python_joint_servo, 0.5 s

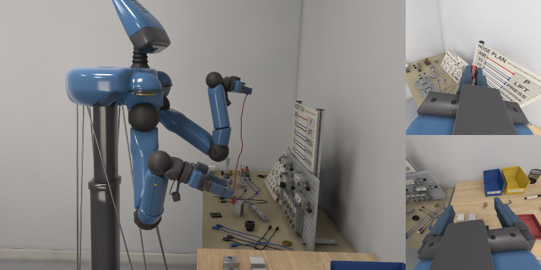R joints 72 9 138 70 -103 -33, 378 -468 402, 92 13 -37, 14 -99 0, 94. L joints -22 53 139 -66 -109 -11, 506 254 668, 74 64 -23, 65 -76 0, 14. Torso joints 725. Base. Camera 309 -1707 785, -1 99 -17, 100 1 3
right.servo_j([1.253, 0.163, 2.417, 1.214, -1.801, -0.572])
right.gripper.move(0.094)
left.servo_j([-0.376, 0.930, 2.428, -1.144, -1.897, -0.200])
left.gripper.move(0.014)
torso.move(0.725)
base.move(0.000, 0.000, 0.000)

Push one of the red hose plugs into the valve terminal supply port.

right.servo_j([1.254, 0.162, 2.419, 1.214, -1.801, -0.572])
left.servo_j([0.097, 0.856, 2.552, -0.300, -1.987, -0.077])
left.gripper.move(0.000)
